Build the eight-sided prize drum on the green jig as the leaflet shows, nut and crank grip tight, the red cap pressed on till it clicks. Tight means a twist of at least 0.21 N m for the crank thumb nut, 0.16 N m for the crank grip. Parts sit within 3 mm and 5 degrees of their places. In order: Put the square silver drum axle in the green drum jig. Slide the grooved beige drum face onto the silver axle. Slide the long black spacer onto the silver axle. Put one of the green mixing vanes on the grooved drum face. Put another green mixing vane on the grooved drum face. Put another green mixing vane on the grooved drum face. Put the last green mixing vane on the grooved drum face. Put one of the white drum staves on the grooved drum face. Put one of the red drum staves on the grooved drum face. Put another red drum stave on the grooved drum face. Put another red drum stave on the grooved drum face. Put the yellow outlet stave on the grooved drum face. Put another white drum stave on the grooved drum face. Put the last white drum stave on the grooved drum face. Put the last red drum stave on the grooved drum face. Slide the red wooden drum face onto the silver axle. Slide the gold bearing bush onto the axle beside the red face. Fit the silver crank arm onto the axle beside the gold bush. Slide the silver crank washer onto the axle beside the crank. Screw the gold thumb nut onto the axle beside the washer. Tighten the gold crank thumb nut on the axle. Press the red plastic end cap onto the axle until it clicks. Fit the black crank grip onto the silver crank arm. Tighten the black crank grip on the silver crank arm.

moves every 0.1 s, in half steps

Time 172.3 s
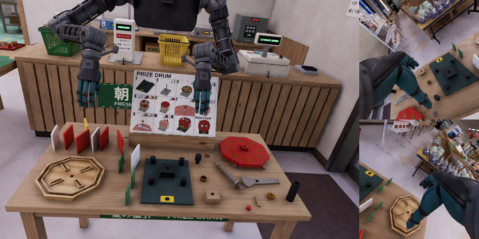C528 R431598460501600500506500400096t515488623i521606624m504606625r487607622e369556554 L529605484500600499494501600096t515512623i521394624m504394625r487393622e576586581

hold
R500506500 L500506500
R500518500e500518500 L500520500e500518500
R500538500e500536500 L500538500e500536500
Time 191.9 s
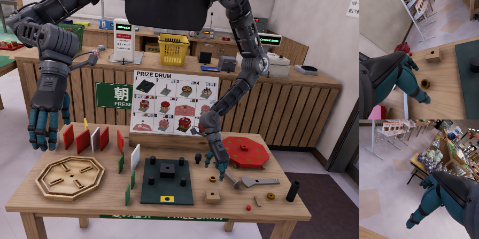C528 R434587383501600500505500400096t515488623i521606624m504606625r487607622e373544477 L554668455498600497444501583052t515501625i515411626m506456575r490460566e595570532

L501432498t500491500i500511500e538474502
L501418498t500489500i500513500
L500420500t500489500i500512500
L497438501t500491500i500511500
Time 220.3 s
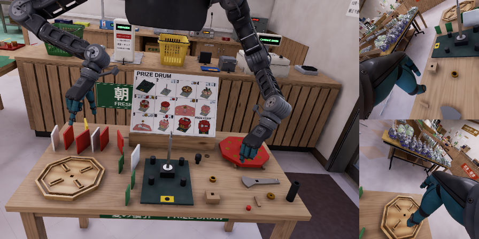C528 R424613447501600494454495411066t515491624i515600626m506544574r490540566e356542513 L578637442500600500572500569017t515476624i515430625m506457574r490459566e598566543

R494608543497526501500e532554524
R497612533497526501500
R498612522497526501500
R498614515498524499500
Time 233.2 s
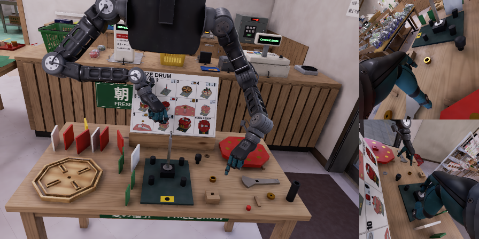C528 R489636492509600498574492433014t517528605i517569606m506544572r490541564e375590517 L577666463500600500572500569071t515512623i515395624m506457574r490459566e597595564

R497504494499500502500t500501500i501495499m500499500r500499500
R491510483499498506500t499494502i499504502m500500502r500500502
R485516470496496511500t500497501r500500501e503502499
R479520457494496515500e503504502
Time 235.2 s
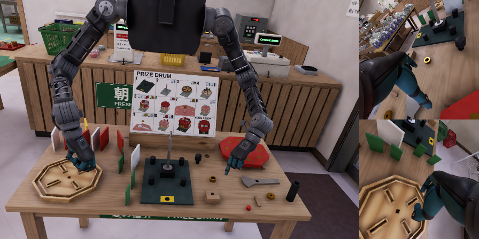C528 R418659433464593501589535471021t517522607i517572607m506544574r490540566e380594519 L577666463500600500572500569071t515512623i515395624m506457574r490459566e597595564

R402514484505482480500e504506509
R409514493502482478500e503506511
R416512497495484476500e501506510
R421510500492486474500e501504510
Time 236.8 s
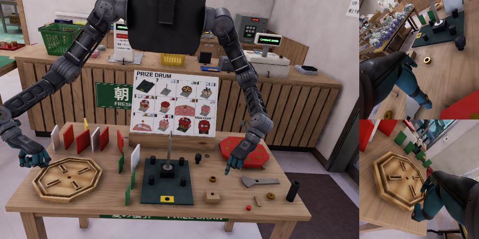C528 R381664433510596474599487490021t517522607i517572607m506544574r490540566e381596524 L577666463500600500572500569071t515512623i515395624m506457574r490459566e597595564

hold
hold
Le522484494
Le549464487
Le563450479
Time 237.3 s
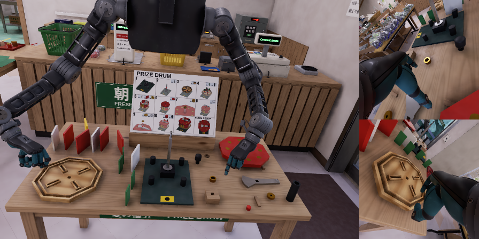C528 R381664433510596474599487490021t517522607i517572607m506544574r490540566e381596524 L577667463501600500573500569071t515512623i515395624m506457574r490459566e601592563

L501498498e562446474
Le557444471
R500500500 Le551446468
Le544448465
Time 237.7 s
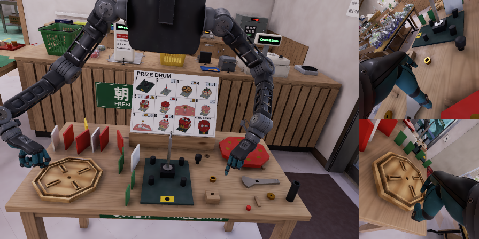C528 R381664433510596474599487490021t517522607i517572607m506544574r490540566e381597524 L577666463501600500572500569072t515512623i515395624m506457574r490459566e613581557

Le537450464
Le533452464
Le527458465
L500500500e522460467
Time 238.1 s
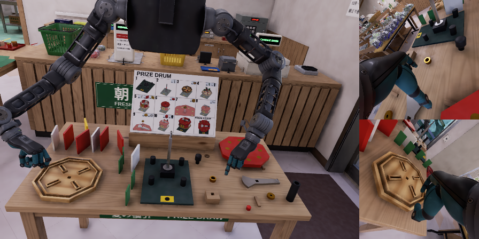C528 R381664433510596474599487490021t517522607i517572607m506544574r490540566e381597524 L577666463501600500572500569072t515512623i515395624m506457574r490459566e620571550

Le518464469
Le516468470
Le513470470
Le510472471
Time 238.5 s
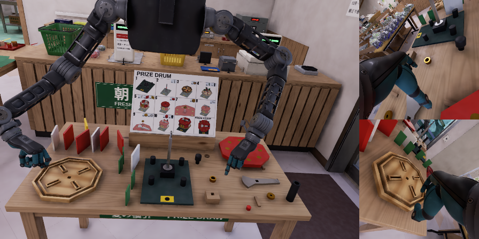C528 R381664433510596474599487490021t517522607i517572607m506544574r490540566e381597524 L577666463501600500572500569072t515512623i515395624m506457574r490459566e623565544

Le507478476
hold
hold
hold
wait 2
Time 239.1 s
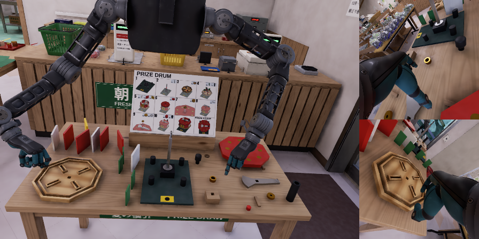C528 R381664433510596474599487490021t517522607i517572607m506544574r490540566e381597524 L577666463500600500572500569072t515512623i515395624m506457574r490459566e624562541

L490494494t500485502i500510502
L475488488t500484500i500511501
L448478474500502500500t500486498i500513500
L428472465498506499500t500491492i500511492
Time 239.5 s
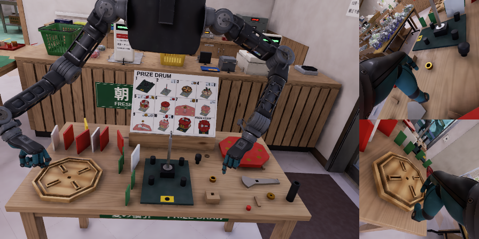C528 R381664433510596474599487490021t517522607i517572607m506544574r490540566e381597524 L570663459500600500573500568048t516495623i515409625m506457574r490459566e624563539

L412468460496510500500t500489486i500513485
L407468461494512499500t500490485i501512484
L402468466494514499500t501489490i501510490
L398468468494516499500t500497497i500500501
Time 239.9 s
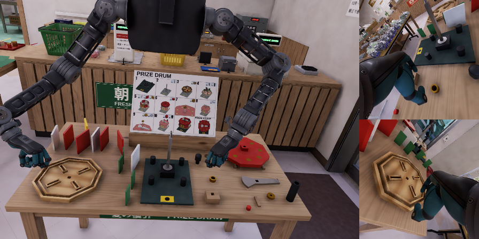C528 R381664433510596474599487490021t517522607i517572607m506544574r490540566e381597524 L554658452501600496578501563028t516484608i516424608m506457574r490459566e619570533

L395470469494518499500t500493498i500503499m500500498r500500498
L393474472494518499500t500499499i501503498m501500500r500501500
L391476476493516500500t500495498i501509495m500500498r500500498
L389478479493516500500t501500500i500502500m500500501r500500501
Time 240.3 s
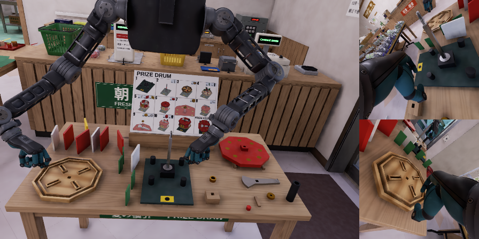C528 R381664433510596474599487490021t517522607i517572607m506544574r490540566e381597524 L530652446501600491585504552020t516478606i517430606m506457573r490460565e611579525

L389480479493516500500t500498500i500503500m500499500r500499500
L388482481493518500500t500501500i499498501m500500502r500500501
L390486486493518500500i500498500m500500501
L390488489493516500500
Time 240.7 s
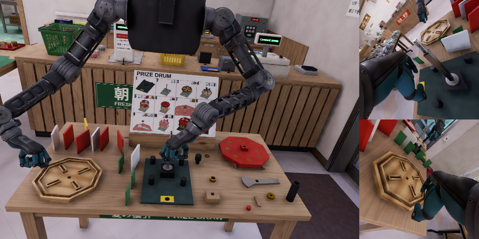C528 R381664433510596474599487490021t517522607i517572607m506544574r490540566e381597524 L507649442500599486591506541021t516478606i517428607m506457574r490460566e599587515

L392492490493516500500
L391496492493516500500e430518454
L395500494493516500500
L397504498493516500500
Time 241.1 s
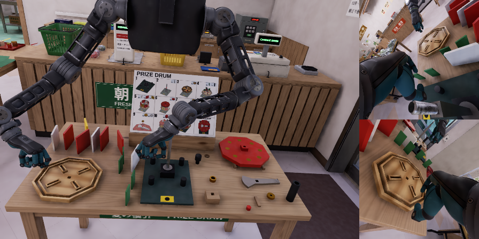C528 R381664433510596474599487490021t517522607i517572607m506544574r490540566e381596524 L488648440498598482595507531022t516479606i517427607m506457574r490460566e584591506

L402508501495514501500
L405510500494514503500
L411514501494514503500
L414518505495514501500
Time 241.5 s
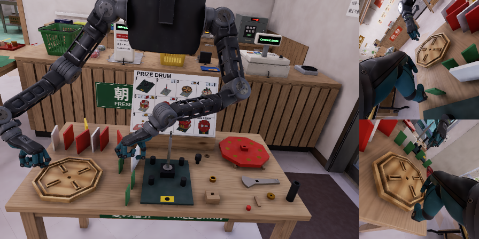C528 R381664433510596474599487490021t517522607i517572607m506544574r490540566e381597524 L466650439495597478598510520022t516479606i517427607m506457574r490460566e569593501

L416524509495512501500
L416526509495512501500
L422532510496512502500
L428536511496510502500
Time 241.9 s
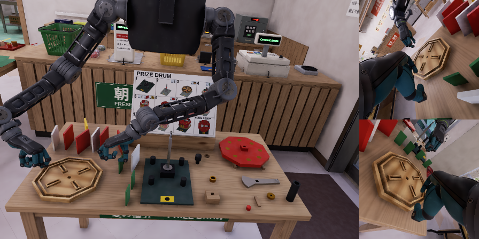C528 R381664433510596474599487490021t517522607i517572607m506544574r490540566e381597524 L450656441492597476599511511022t516479606i517427607m506457574r490460566e555594498

L440542511
L448542514497504501500
L451546516e447492495
L454550515499502502500e448482486
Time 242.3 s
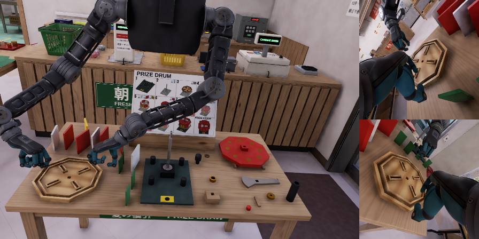C528 R381664433510596474599487490021t517522607i517572607m506544574r490540566e381597524 L440664443491596475599511508022t516479606i517427607m506457574r490460566e542594498

L466546510e455480485
L482536508
L494520506
hold
